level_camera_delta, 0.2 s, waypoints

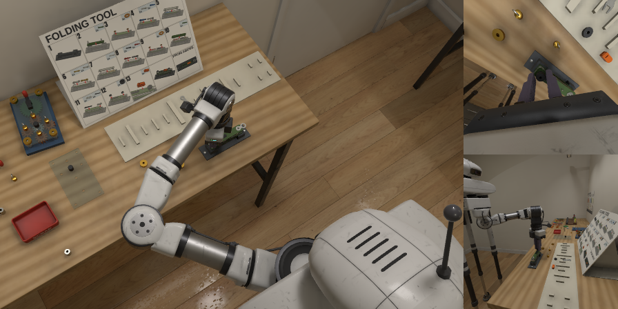R 69 1230 632, 0 100 0, 8 0 100, 22. Base. Camera 2143, 9 90 43, 100 -10 0

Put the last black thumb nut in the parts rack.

R500498500500604500500 B500500500
